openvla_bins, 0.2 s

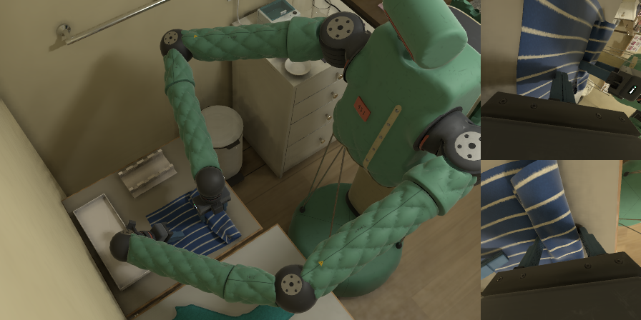R -89 173 1549, 0 53 85, 86 -43 27, 70. L -194 241 1504, 63 -2 77, 54 -70 -46, 0. Base. Camera 2224, 0 -53 -85

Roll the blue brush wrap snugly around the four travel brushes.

130 127 128 128 128 128 154 128 128 128 128 128 128 11 128 128 128
